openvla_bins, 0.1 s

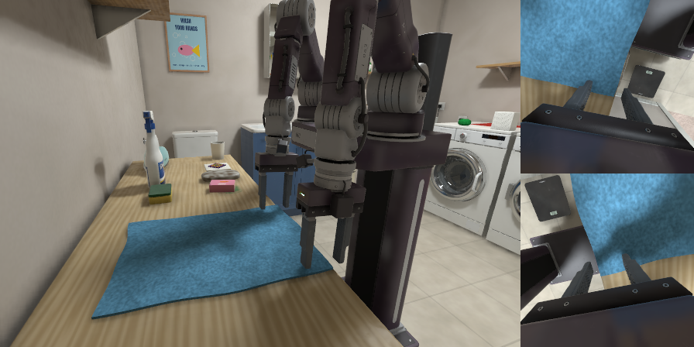R 40 85 722, -4 98 21, -95 3 -31, 60. L 119 160 483, -5 97 24, 95 -3 31, 60. Camera 317, 0 -96 -30

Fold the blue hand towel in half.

128 128 128 128 128 128 139 128 128 128 128 128 128 139
